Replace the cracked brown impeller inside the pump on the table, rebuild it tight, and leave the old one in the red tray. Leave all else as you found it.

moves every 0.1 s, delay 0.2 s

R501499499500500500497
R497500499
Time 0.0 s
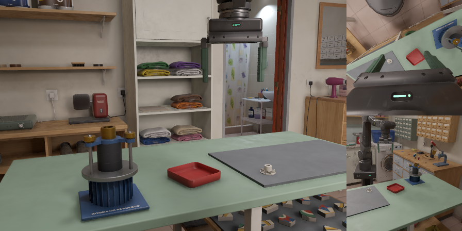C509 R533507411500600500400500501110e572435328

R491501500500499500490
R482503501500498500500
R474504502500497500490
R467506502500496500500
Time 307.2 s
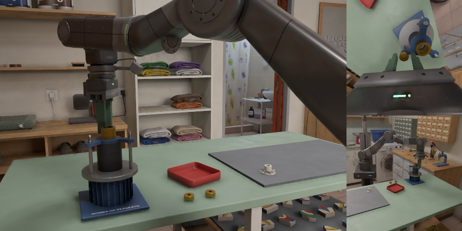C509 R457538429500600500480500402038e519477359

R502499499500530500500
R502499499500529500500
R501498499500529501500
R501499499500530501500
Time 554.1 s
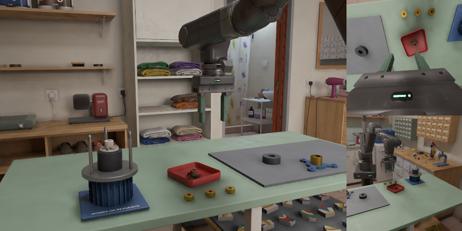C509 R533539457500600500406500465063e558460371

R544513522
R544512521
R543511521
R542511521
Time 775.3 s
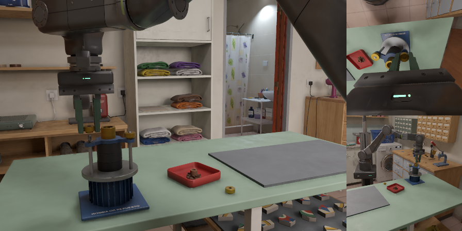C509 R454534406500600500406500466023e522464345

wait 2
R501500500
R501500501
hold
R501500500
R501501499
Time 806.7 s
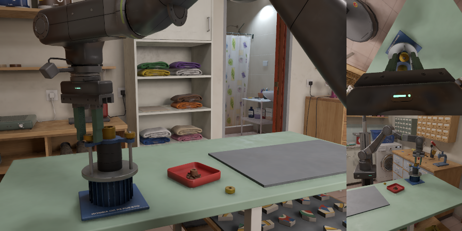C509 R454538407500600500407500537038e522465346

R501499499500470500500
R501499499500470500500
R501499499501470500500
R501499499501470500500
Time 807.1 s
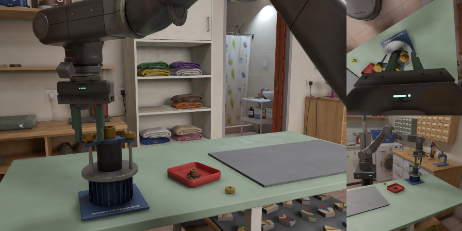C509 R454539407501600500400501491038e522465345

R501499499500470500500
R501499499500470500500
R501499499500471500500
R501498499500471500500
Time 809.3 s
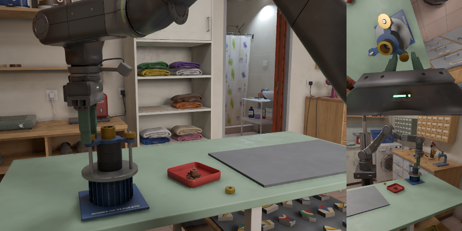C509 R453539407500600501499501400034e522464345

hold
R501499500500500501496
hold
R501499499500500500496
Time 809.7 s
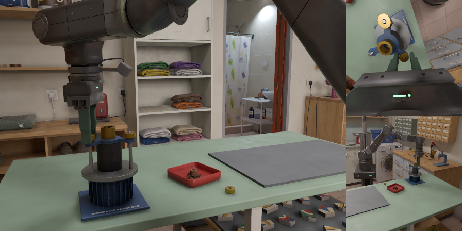C509 R453539407500600501499501400026e522464345

hold
R501499499500500500496
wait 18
R501499499500504500500
R501499499500518500500
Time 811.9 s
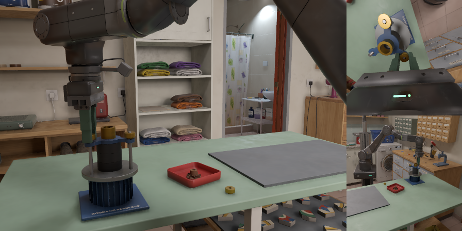C509 R453539407500600501499501400024e522464345

R501499499500532500500
R501499499500538500500
R501499499500539500500
R501499499500538500500
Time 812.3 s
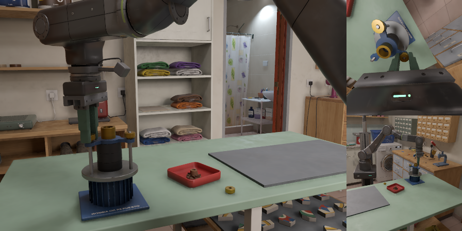C509 R453539407500600501473501404024e522465345

R501499499500538500500
R501499499500539500500
R501499499500539500500
R501499499500538500500
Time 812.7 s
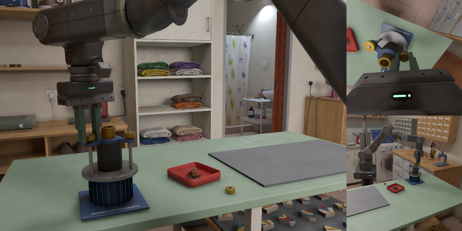C509 R453539407500600501424501436024e522465345

R501499499500538500500
R501499499500539500500
R501499499500539500500
R501499499500538500500
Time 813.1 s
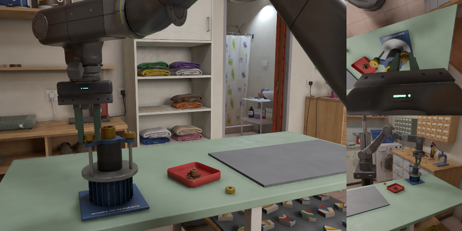C509 R454539407501600500400501497024e521465345

R501499499500538500500
R501499499500539500500
R501499499500539500500
R501499499500538500500
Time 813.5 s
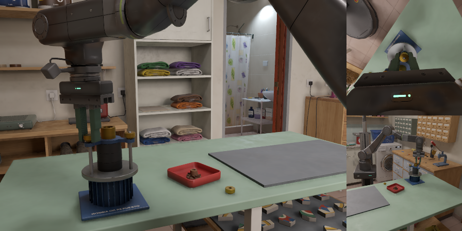C509 R454539407501600500412501547024e521465346

R501499499500538500500
R501499499500539500500
R501499499500539500500
R501499499500535500500
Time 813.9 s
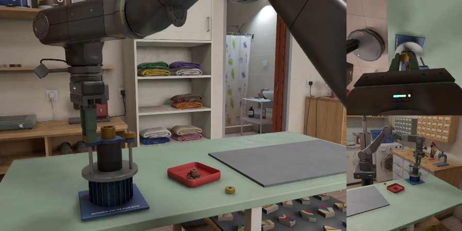C509 R454539407501600499461501592024e521465346

R501499499500520500500
R501499499500506500500
hold
hold
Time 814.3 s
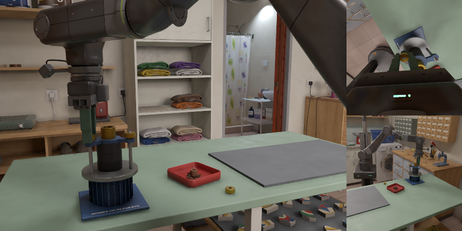C509 R454539407500600499500501600024e521465346

R501499499500500500514
hold
hold
hold
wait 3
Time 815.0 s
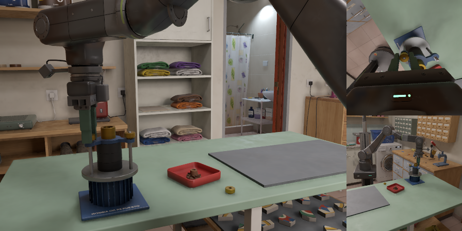C509 R454539407500600499501501600038e521465346

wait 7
R501499499500497500500
R501499499500486500500
R501499499500475500500
R501499499500471500500
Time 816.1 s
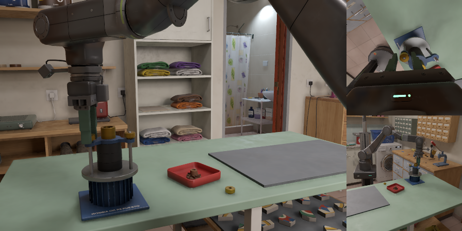C509 R454539407501600499491501600038e521465346

R501499499500470500500
R502499499500470500500
R502499499500470500500
R501499499500470501500
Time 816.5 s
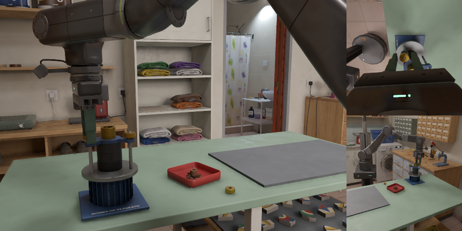C509 R454539407501600499453501588038e521465346

R500499499500470500500
R501499500500470500500
R501499500500470500500
R502499499500471500500
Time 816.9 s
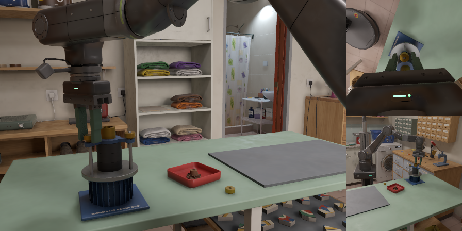C509 R454539407501600500418501557038e521465346

R501499499500471500500
R501499499500470500500
R501499499500470500500
R501499499500470500500
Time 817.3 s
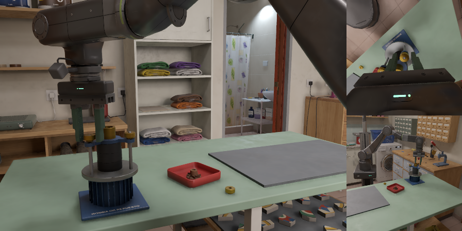C509 R454539407501600500400501509038e521465346

R501499499500470500500
R501499499500470500500
R501499500500470500500
R501499500500470500500
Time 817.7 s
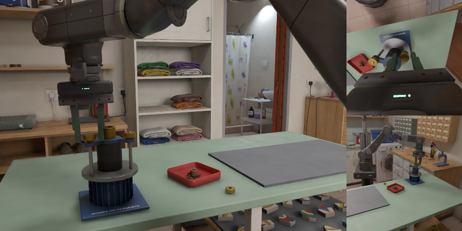C509 R454539407501600500407501463038e521465345

R501499499500471500500
R501499499500471501500
R501499499500470501500
R501499499501470500500
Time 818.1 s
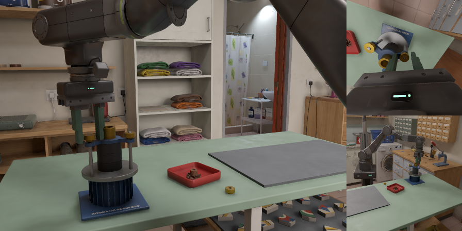C509 R453539407500600501433501425038e522465345

R501499499501470500500
R501499499500470500500
R501498500500470500500
R501499500500473500500
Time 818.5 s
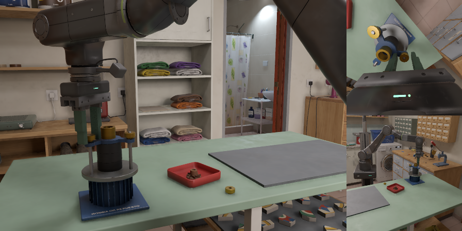C509 R453539407500600501474501403038e522464345

R501499499500485500500
hold
hold
R501499499500500500500
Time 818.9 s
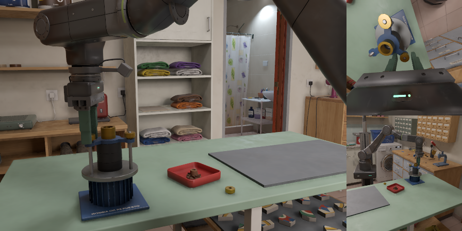C509 R453539407500600501499501400038e522464345

hold
hold
hold
R501499499500500500496
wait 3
R501499499500500500496
hold
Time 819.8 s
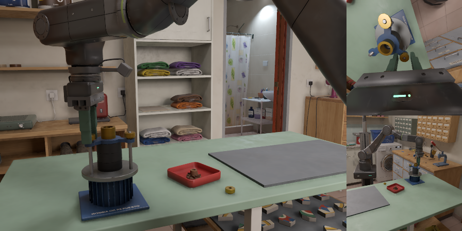C509 R453539407500600501499501400034e522465345

R501499499500500500496
hold
R501499499501500500496
hold
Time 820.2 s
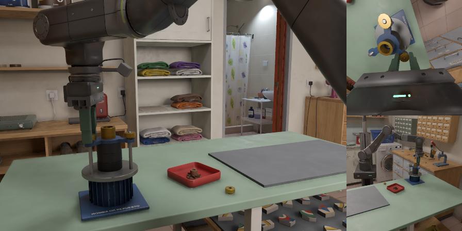C509 R453539407500600501499501400026e522465345

R501499499500500500496
hold
hold
hold
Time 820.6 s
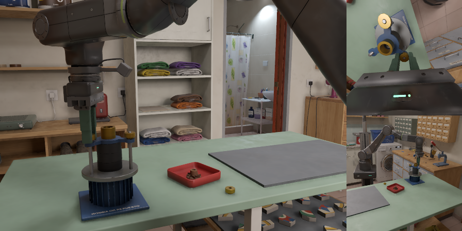C509 R453539407500600501499501400024e522465345

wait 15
R501499499500504500500
R501499499500518501500
R501499499500532501500
R501499499500538500500
R501499499500539500500
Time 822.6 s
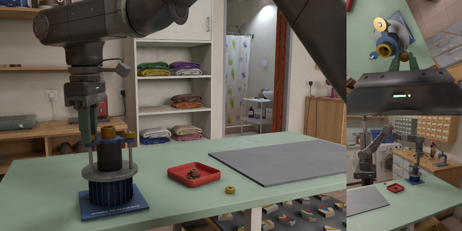C509 R453539407500600501480501402024e522464345

R501499499500538500500
R501499499500538500500
R501499499500539500500
R501499499500539500500
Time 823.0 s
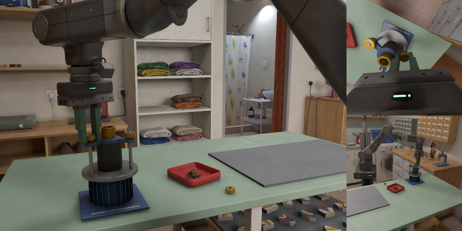C509 R453539407500600501424501436024e522465345

R501499499500538500500
R501499499500538500500
R501499499500539500500
R501499499500539500500
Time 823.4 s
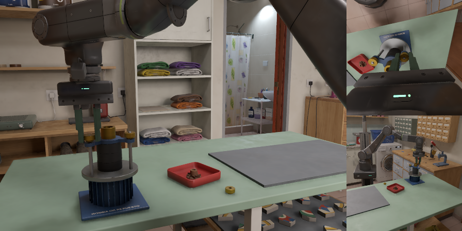C509 R454539407501600500401501490024e521465345

R501499499500538500500
R501499499500538500500
R501499499500539500500
R501499499500539500500
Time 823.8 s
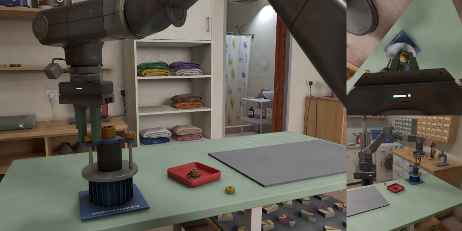C509 R454539407501600500412501547024e521465346

R501499499500539500500
R501499499500538500500
R501499499500538500500
R501499499500539500500
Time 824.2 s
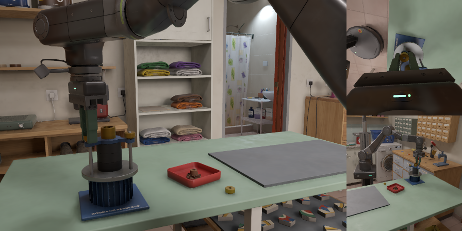C509 R454539407501600499454501589024e521465346

R501499499500535500500
R501499499500520500500
R501499499500506500500
hold
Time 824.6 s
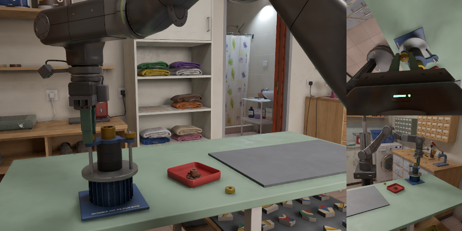C509 R454539407500600499500501600024e522465346

hold
R501499499500500500515
R501499499500500500514
hold
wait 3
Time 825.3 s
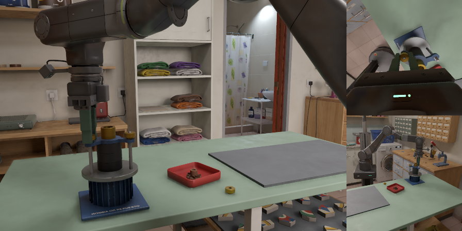C509 R454539407500600499501501600038e522465346

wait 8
R501499499500497500500
R501499499500486500500
R501499499500475500500
R501499499500471500500
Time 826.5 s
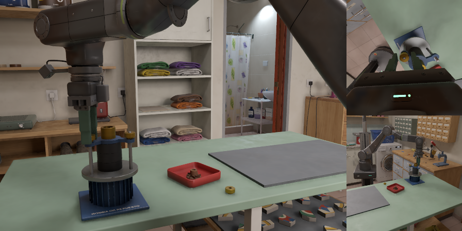C509 R454539407500600499496501600038e521465346

R501499499500470500500
R501499499500470500500
R501499499500470500500
R502499499500470500500
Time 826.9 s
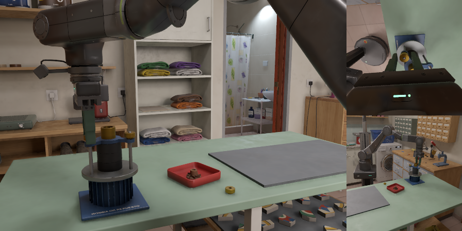C509 R454539407501600499453501588038e521466346

R502499499500470500500
R501499499500470501500
R501499499500470501500
R501499500500471500500
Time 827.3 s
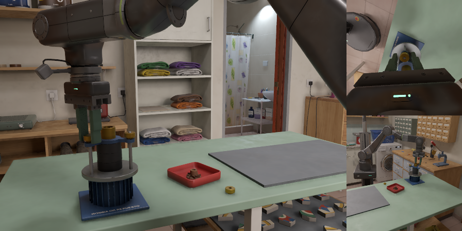C509 R454539407501600500421501562038e521465346

R501499500500471500500
R501499499500470500500
R501499499500470500500
R501499499500470500500
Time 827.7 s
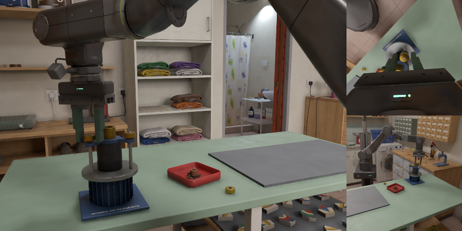C509 R454539407501600500401501515038e521465346

R501499499500470500500
R501499499501470500500
R501499499501470500500
R501499499500470500500
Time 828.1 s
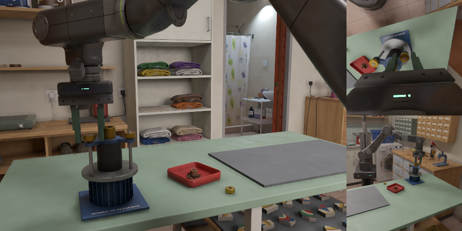C509 R454539407501600500403501474038e521465346

R501499499500471500500
R501499499500471500500
R500498499500470500500
R500499500500470500500
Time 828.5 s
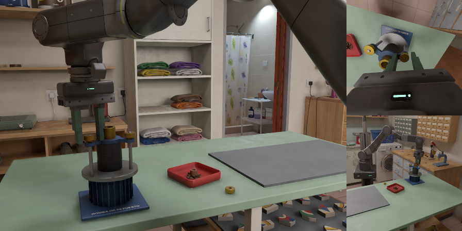C509 R454539407501600501429501430038e522465345

R501499500500470500500
R501499499500470500500
R501499499500470500500
R501499499500473500500
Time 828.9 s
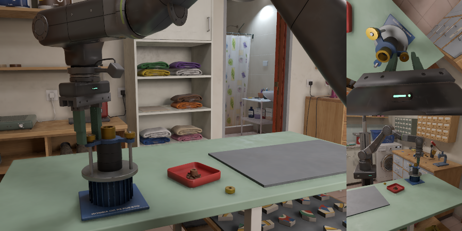C509 R453539407500600501469501405038e522465345

R502499499500485500500
hold
hold
hold
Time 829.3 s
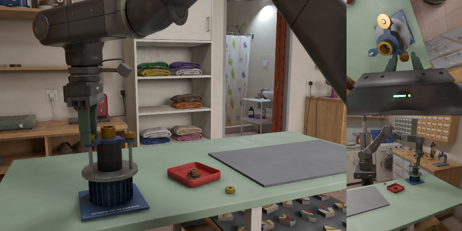C509 R453539407500600501499501400038e522465345

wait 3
R501499499500499500496
hold
hold
R501499499501501500496
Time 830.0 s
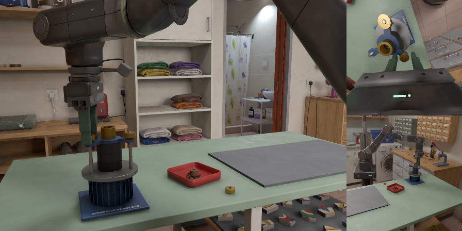C509 R453539407500600501500501400038e522465345

hold
R501499499500500500496
hold
R501499500500500501496
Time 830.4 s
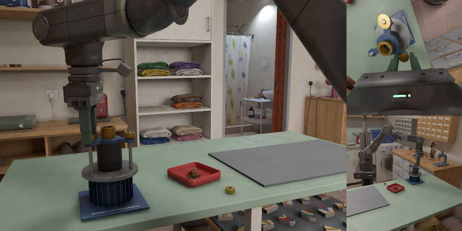C509 R453539407500600501499501400029e522464345

hold
R501499499500500500500
hold
R501499499500500500496
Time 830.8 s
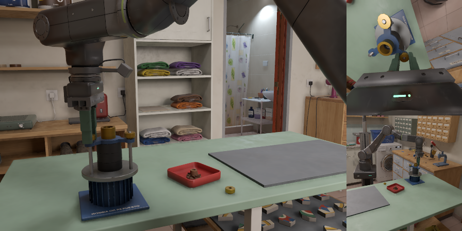C509 R453539407500600501499501400024e522464345

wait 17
R501499499500503500500
R501499499500517500500
R501499499500531500500
R501499499500536500500
R501499499500537500500
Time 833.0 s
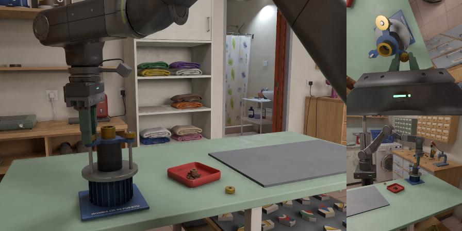C509 R453539407500600501481501402024e522465345

R501499499500537500500
R501499499500537500500
R501499499500537500500
R501499499500537500500
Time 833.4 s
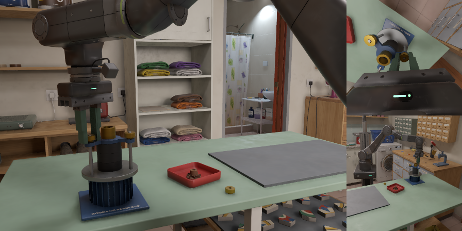C509 R453539407501600501431501428024e521465345

R501499499500537500500
R501499499500537500500
R501499499500537500500
R501499499500537500500
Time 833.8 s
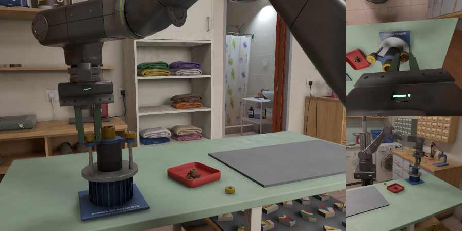C509 R454539407501600500403501477024e521465346

R501499499500537500500
R501499499500537500500
R501499499500537500500
R501499499500537500500
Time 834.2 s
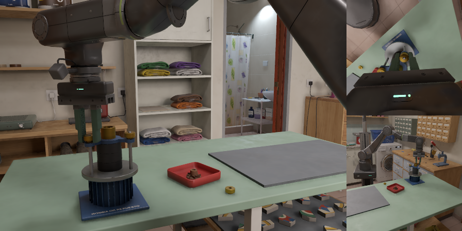C509 R454539407501600500406501534024e521465346

R501499499500537500500
R501499499500537500500
R501499499500537500500
R501499499500537500500
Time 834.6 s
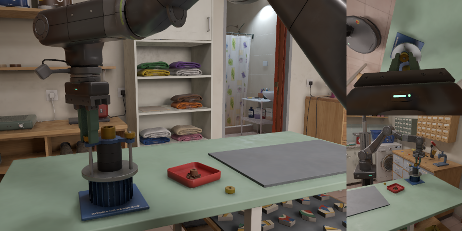C509 R454539407501600499439501579024e521465346

R501499499500533500500
R501499499500519500500
R501499499500506500500
hold
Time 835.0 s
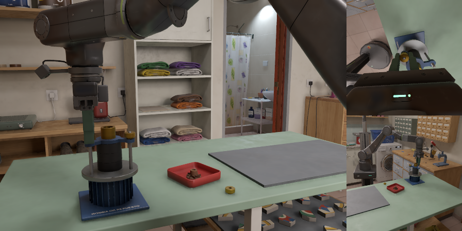C509 R454539407500600499486501599024e521465346

hold
R501499499500500500514
hold
hold
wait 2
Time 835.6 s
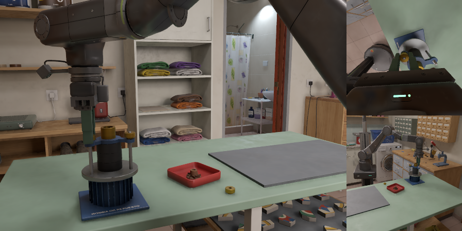C509 R454539407500600499488501599024e521465346

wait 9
R501498499501500500495
R502497500502500500500
hold
R501498499
